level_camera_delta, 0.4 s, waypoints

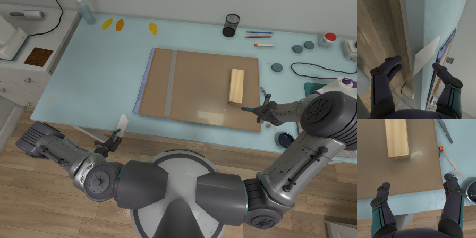R 320 616 283, 10 88 46, 98 0 -22, 83, tips 0 -48 96, 8 47 97, -8 48 97. L -291 757 218, 28 55 79, 19 -84 52, 48, tips 0 31 96, 8 -28 97, -8 -27 97. Camera 757, 0 93 37, 100 0 0

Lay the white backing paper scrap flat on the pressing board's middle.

Rt500500500i500500500m500500500 L498498506520500493483t500492500i500510500m500509500
